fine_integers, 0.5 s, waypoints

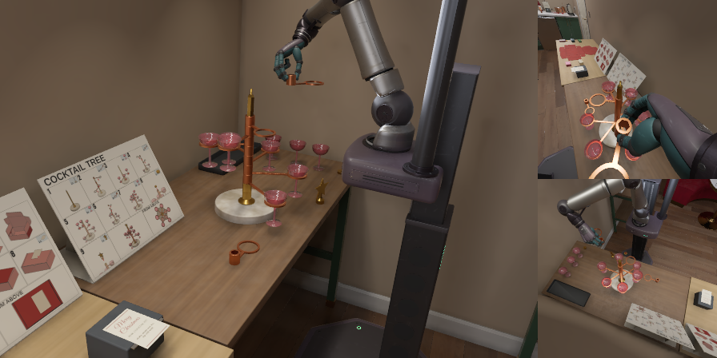R 437 -148 453, -33 34 -88, 73 68 0, 23, tips 16 27 124, 24 65 125, 6 64 125, -10 43 56, -22 41 51. Base. Camera -151 1326 775, 37 -84 -41, -90 -42 6
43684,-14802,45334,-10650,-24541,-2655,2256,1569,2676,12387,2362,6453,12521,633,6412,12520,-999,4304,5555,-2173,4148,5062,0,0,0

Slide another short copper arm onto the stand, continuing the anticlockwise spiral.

48487,-5189,49233,-13921,-23066,-3439,763,2041,5788,11180,2132,4878,12011,589,4930,11883,-1011,4327,5515,-2132,4149,5070,2,8,5
